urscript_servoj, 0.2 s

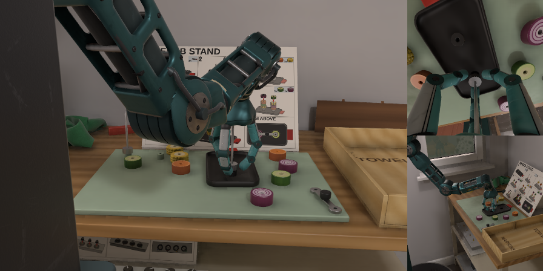R joints 32 31 78 37 -93 115, 529 -206 43, 0 -2 -100, -76 -65 1, 32, tips 0 -25 152, 21 12 152, -21 12 152. Torso joints 702. Camera -232 -166 331, 96 3 -28, 3 -100 0
servoj([0.5568, 0.5431, 1.3600, 0.6406, -1.6289, 2.0032])
rq_move(200)
set_thumb([0.000, -0.025, 0.152])
set_index([0.021, 0.012, 0.152])
set_middle([-0.021, 0.012, 0.152])
set_torso([0.702])

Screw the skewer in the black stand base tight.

servoj([0.5675, 0.6018, 1.2516, 0.6941, -1.7436, 1.7943])
rq_move(199)
set_middle([-0.021, 0.012, 0.153])
